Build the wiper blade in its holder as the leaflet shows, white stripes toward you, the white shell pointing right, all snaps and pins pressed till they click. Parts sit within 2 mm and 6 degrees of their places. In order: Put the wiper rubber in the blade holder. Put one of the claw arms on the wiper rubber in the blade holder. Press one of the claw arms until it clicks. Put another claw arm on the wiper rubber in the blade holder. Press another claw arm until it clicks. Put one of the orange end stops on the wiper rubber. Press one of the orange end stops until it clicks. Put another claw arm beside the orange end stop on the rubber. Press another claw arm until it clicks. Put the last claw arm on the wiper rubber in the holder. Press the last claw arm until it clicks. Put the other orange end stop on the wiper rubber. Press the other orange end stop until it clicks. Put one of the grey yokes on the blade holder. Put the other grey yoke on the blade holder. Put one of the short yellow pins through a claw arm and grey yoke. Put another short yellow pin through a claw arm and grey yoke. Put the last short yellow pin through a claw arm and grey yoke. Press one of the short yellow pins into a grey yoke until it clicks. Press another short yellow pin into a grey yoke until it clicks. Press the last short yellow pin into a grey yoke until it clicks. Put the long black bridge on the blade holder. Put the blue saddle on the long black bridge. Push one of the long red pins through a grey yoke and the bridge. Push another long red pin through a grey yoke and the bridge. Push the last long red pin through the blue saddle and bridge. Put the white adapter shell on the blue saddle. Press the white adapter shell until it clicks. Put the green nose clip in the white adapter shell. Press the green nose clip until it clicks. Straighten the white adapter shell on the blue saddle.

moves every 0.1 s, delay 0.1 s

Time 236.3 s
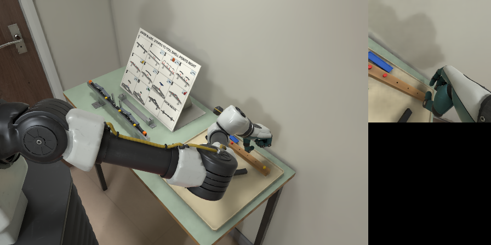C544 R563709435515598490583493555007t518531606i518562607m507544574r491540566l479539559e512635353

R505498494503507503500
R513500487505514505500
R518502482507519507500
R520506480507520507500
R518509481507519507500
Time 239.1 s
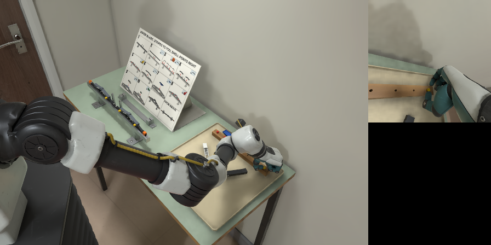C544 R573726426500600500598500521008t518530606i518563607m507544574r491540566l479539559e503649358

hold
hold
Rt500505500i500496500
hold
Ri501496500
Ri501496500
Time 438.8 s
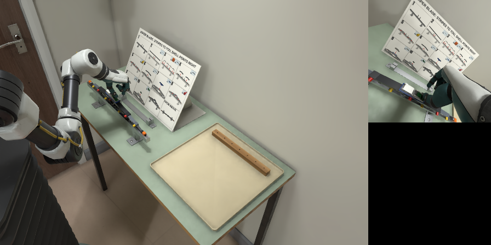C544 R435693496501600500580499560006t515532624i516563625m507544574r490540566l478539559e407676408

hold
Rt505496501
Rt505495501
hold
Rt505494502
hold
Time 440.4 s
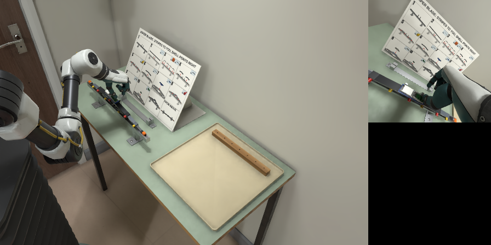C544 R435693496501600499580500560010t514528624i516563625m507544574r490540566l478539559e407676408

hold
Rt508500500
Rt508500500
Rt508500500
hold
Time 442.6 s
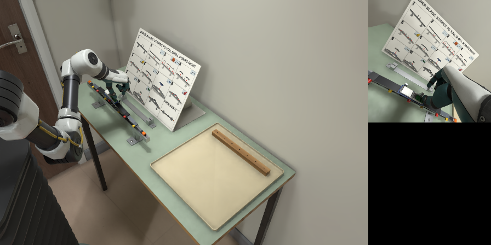C544 R435693496501600500580499560012t514526625i516563625m507544574r490540566l478539559e407676408

Rt507503500
Rt507504500
Rt507504500
hold
Rt507502500
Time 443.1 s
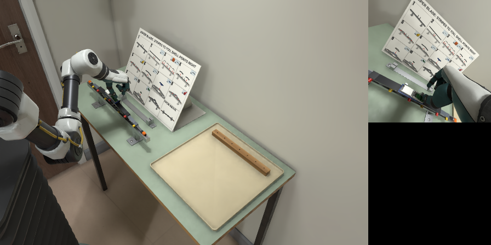C544 R435693496501600500580499560009t514530625i516563625m507544574r490540566l478539559e407676408

Rt506500500
hold
Rt506497501
hold
R497505501t505495501
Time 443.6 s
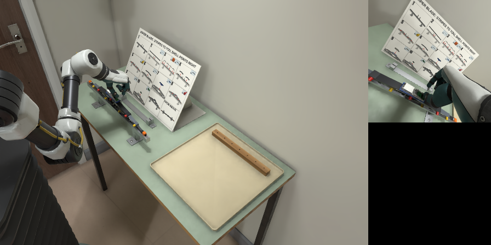C544 R435693496501600500580499560004t515534624i516563625m507544574r490540566l478539559e407676408

R497502501
R497500501t505494502
R497498501t505494502
R497495501
R497492500
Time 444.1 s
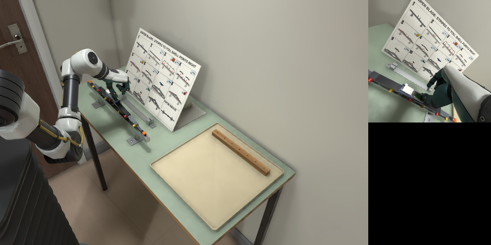C544 R435693496501600499580499560009t516530625i516563625m507544574r490540566l478539559e407676408

R498488500t502498500
R499485499t498501500
R499487499t496502499
Rt496503499
R499496499
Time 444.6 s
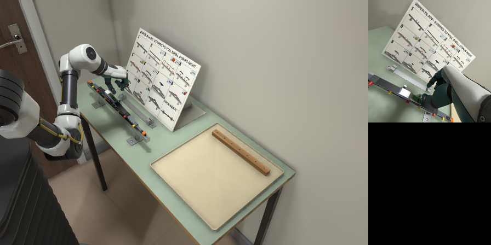C544 R434688496501600500580499560009t517529625i516563625m507544574r490540566l478539559e407675410

hold
hold
hold
R495499501501500499500t500494500i499506500
R489500502502499498500
R481502504503498496500
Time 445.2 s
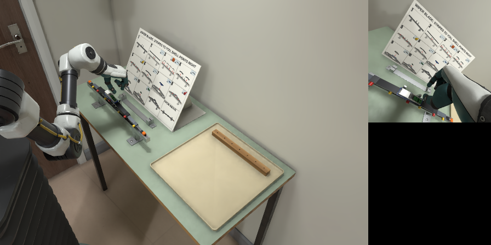C544 R434688497502600500580498560012t515528624i515566625m507544574r490540566l478539559e406675410

R477503505504497495500
R476504506504497495500t500499500
R478504506504498496500
R484507504
R491510501502499499500
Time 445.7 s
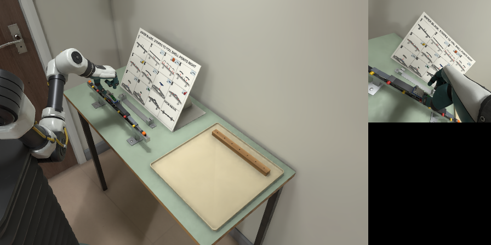C544 R424690500509599506577489563017t515525624i515569625m507544574r490540566l478539559e395676408

R497510500
R499507499
R499503499
hold
hold
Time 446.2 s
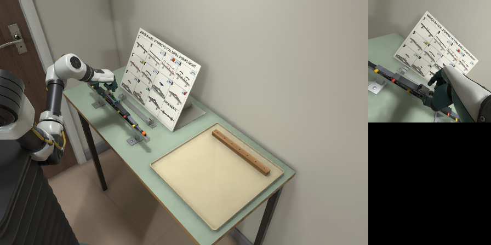C544 R423694500509599508576488564017t515524624i515569625m507544574r490540566l478539559e393677406

hold
Rt500505500i500495500
hold
Ri500495500
Rt500504500i501495500
Rt500504500i501495500
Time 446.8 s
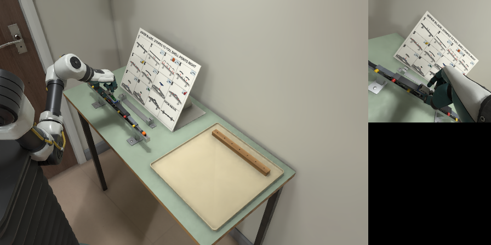C544 R423694500509599508576488564010t515529624i515564625m507544574r490540566l478539559e393677406

Ri501495500
Rt500504500i500495500
Rt500501500i500498500
Rt501505498i501495498m500500499r500500499l501500499
Rt501509497i502492497m500500497r500500497l501500497
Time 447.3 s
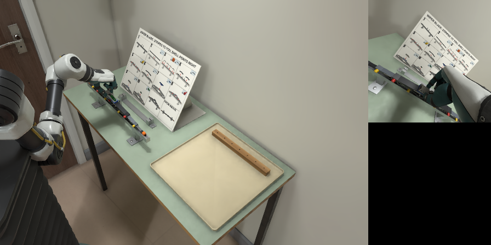C544 R423694500509599508576488564005t515532625i516559626m507544574r490540566l478539559e393677406

Ri501492497
Ri501492497m500500497r500500497l501500497
Rm500500497r500500497
Rm500500497r500500497l500500498
R499498500499500500500i501492498m500500497r500500497l500500498
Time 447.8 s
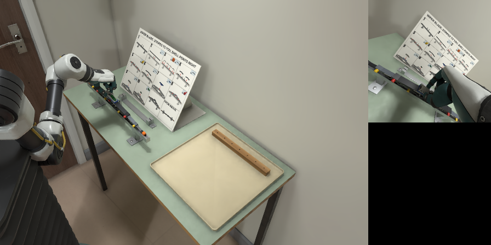C544 R423694500509599508576488564003t515533624i516558625m507544570r490540562l479539555e393677406

R500498500499500501500
R502498501498500502500m500500497r500501497l500501498
R503498501497500504500
R504498502496500505500m500500497l500501498
R504498501497500504500m500500497r499501498
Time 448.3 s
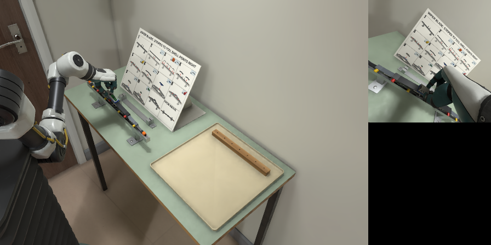C544 R423694501505600504577493564003t515533624i516558625m507544566r491541558l479540552e395676408

R503498501497500504500
R502498500498500503500
R501498500498500502500m500501499r500502499l500501499
hold
hold
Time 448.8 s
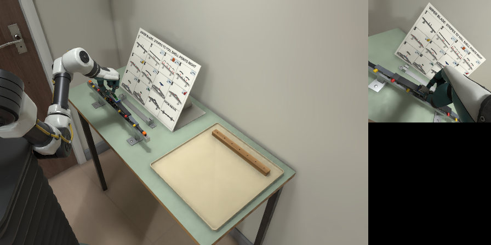C544 R425694502500600500577500564004t515533624i516558625m507545563r490543556l478541551e399675411

hold
Rt500506499i501494498m500500501r500500501l500500501
R499499500t500505499i501495498m500500502r500499502
Rt500504499i500496499m499499503r500499502l501499502
Rt500504499i500497499m499499503r500499503l501499503
Rt500503499m500499503r500499503l501499503
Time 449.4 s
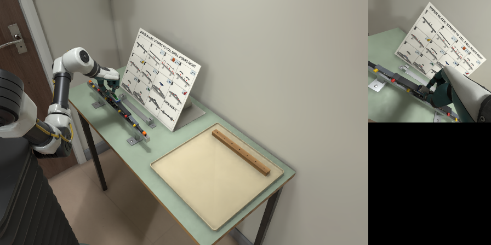C544 R425694502500600500577500564004t515533624i516559625m507545564r490542557l478541552e399675411

Rm500500503
Rm500500503r500499502l500499502
Rt500503500i500497500
Rm500500502r500500502
Rt500501500i500499500m500500501r500500501
Rt500500499i500500499m500500499r500500499l500500499
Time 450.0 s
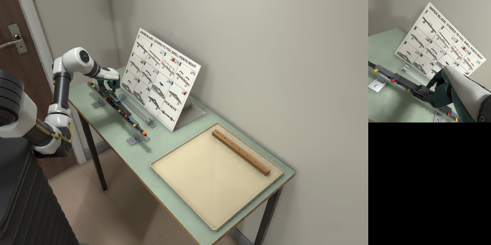C544 R425694502500600500577500564004t515532625i516559626m506544569r490541562l478540556e399675411

Rt500498499i500502499
Rt500497500i500503500
hold
Rt500499500i499503500m500500501r500500501l500500501
Rm500500502r500500502l501500502
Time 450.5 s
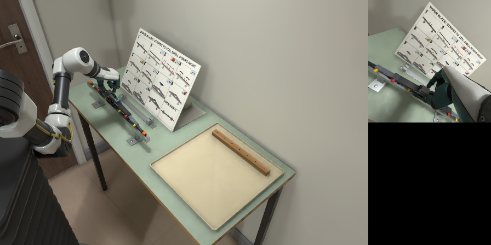C544 R425694502500600500577500564009t515529624i516562626m506544569r490541561l478540555e399675411

Rm500500502r500499503l501500504
Ri500501500m500500502r500499503l501499502
Rm500500502r500500502l500500502
R499497499m500500502r500500502
R499496499m500500502l500500501
R499494499
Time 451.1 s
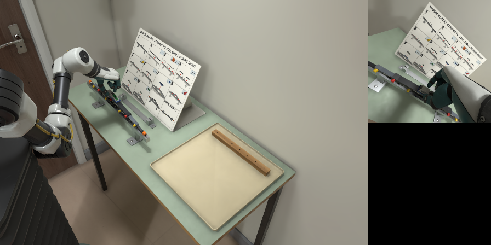C544 R425694502500600500577500564009t515529624i515564625m507544572r490540565l479539559e399675411

R499491499m500500502
R499488499
R499484499
R499483499
R499484499
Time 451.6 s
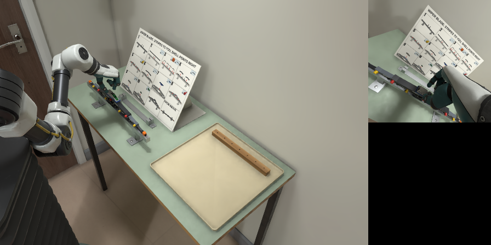C544 R425691502500600500577500564009t515529624i515564625m507544574r490540566l479539559e399674413

R499489499
hold
hold
hold
R499495499t501493500i500507500
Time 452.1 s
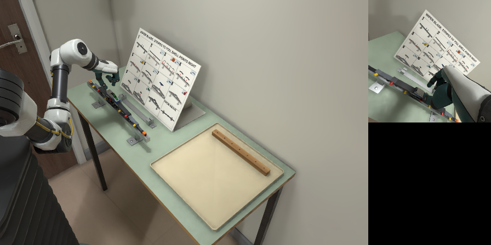C544 R425686502500600500577500564009t515529624i515564625m507544575r490540566l479539559e398673414

R498491499t501481500i500519500
R494485498t500476500i500524500
R489481497
R482478496
R476477495
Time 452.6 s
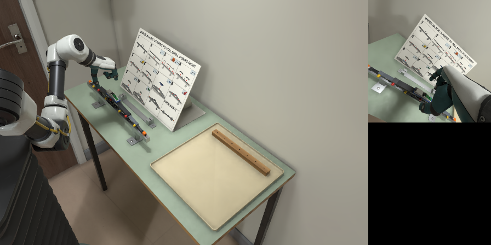C544 R422681501500600500577500564046t515506624i515588625m507544575r490540566l479539559e396672416

R473477495
R474479495
R480483496
R486488497
hold
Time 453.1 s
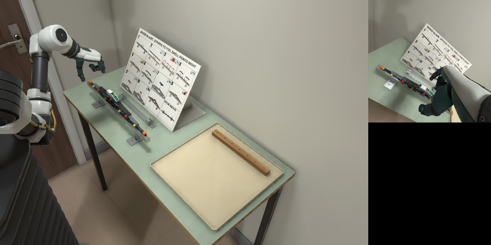C544 R411672500500600500577500564048t515504624i515589625m507544575r490540566l479539559e385668419

R497497499
R499498499
hold
hold
hold
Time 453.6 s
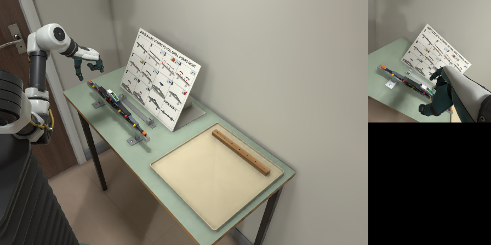C544 R411671499500600500577500564048t515504624i515589625m507544575r490540566l479539559e383668419

hold
hold
hold
hold
hold
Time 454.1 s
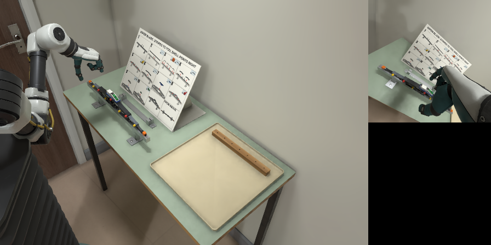C544 R410671499500600500577500564048t515504624i515589625m507544575r490540566l479539559e383668419

done
